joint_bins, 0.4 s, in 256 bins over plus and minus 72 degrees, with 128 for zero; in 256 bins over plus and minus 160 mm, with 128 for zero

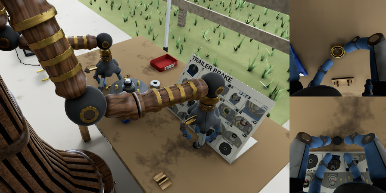R joints 77 15 -65 83 14 -89 -58, 545 -468 64, 0 0 -100, 71 70 0, 53, tips 0 -36 178, 36 0 179, 0 37 178, -37 0 179. L joints -10 -8 -9 94 -1 -85 -34, 440 102 14, 0 0 -100, -60 80 0, 46, tips 0 33 163, 146 0 157, 0 -33 163, -146 0 157. Torso joints 640. Base. Camera 22 -794 797, 45 60 -66, 81 -59 0

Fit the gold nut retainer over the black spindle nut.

128 128 128 128 128 128 128 70 128 128 128 128 128 128 128 128 128 128 128 128 128 128 128 125 128 130 128 60 128 128 128 128 128 128 128 128 128 128 128 128 128 128 128 128
